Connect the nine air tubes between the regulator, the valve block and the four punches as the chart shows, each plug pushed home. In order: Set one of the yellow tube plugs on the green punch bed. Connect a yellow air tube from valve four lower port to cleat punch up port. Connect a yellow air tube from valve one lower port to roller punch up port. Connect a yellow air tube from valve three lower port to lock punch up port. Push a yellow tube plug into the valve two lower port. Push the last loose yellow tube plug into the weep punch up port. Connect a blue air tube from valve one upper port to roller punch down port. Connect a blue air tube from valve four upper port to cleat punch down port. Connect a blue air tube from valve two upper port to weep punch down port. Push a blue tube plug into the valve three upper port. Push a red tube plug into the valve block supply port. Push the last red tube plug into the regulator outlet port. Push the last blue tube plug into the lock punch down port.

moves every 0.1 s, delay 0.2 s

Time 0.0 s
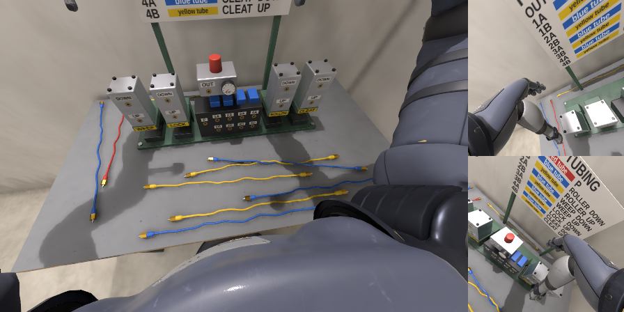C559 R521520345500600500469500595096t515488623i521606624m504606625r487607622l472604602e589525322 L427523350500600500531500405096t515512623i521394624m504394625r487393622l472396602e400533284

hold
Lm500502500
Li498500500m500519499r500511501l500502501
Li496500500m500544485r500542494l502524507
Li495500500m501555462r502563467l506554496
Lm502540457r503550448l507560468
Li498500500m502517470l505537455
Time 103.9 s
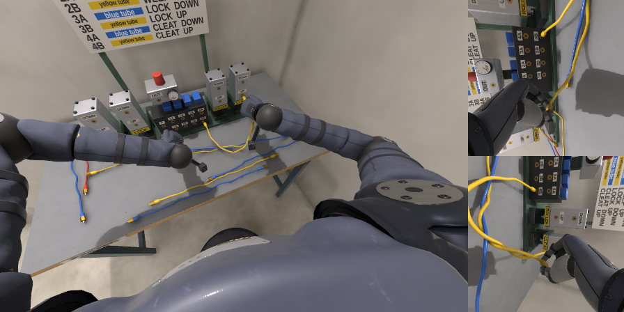C559 R522616371543567561418500557000t512537623i518558625m506545563r490542556l478542551e599593307 L432632336427568510486500401001t515465624i516443625m507455562r490457556l478458551e400553286

R491493499499489501500 L503498505500511499500t502483494i503517493
R490495499499489501500 L504500505500512499500e488505491
R490496499499489501500 L504501505500512499500i503516493e487507490
R489497500499489500500 L503501504499511499500e490502492
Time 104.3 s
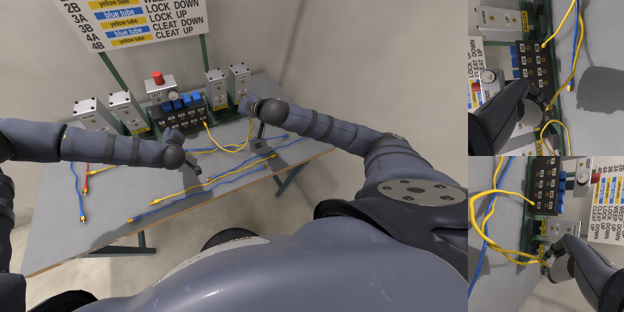C559 R517612370529568567408500540000t512537623i518558625m506545563r490542556l478542551e602589307 L434631340431568524467500405001t515465624i516443625m507455562r490457556l478458551e397550284

R488499501499489500500 L502501505499511499500e490501492
R489502502499489501500 L502503505500511499500t502481493i503518493e488507489
R489503502499489501500 L503503505500511499500t503479492i504520492e489507490
R489503503499489500500 L502502505500511499500
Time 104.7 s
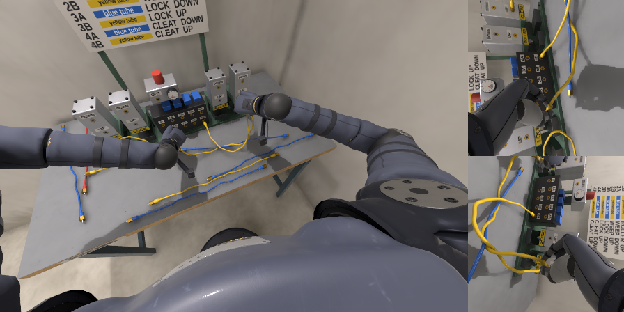C559 R512611370517569570403500524000t512537623i518558625m506545563r490542556l478542551e602586308 L435631342437569534452499413001t515465624i516443625m507455562r490457556l478458551e392551280

R489503503499488500500 L502503505499511499500
R489500503499489500500 L503503506499511499500t504482493
R488500503499489500500 L503503505499511499500t508486495
R488501503499489501500 L502503504500511499500t511488496
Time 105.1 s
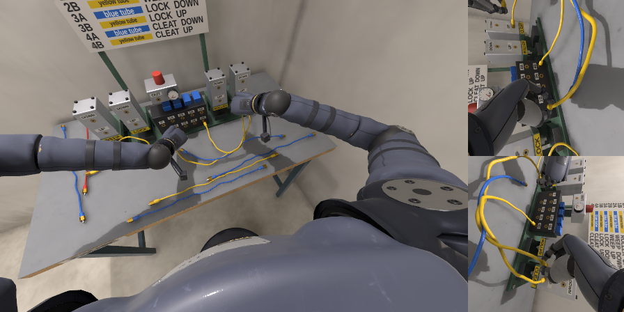C559 R506612371505570571400500507000t512537623i518558625m506545563r490542556l478542551e603585309 L437633345444570544438499422000t511460623i528445625m507455562r490457556l478458551e388553276

R488502502499489501500 L501503505500511499500t512489496i492516492e491507490
R488501502499489500500 L501503505499512499500t511489496i491514493e491507490
R488502503499488500500 L501502505499512499500t510489497i491514494
R488502503498488500500 L502502505499511499500t509487496i495515494
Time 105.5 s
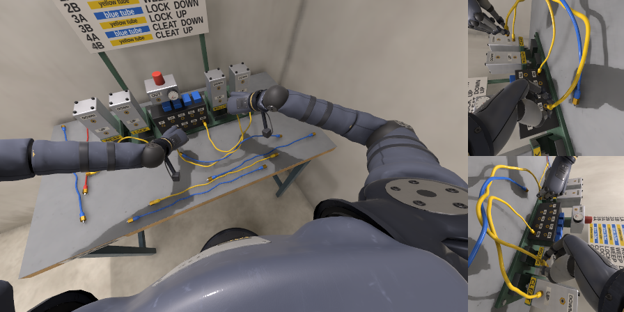C559 R501613372493571570401500490000t512537623i518558625m506545563r490542556l478542551e601583312 L438635347453571552425499433000t513462623i526444625m507455562r490457556l478458551e385554273

R489502503498489500500 L503502506500511499500i501513495
R490503503499489500500 L502503506500511499500t501485495i502510496
R489503503499489500500e491495507 L501503507499511499500t498487496i501509497
R488503505499490500500 L500504508499510499500t498486495i501511496
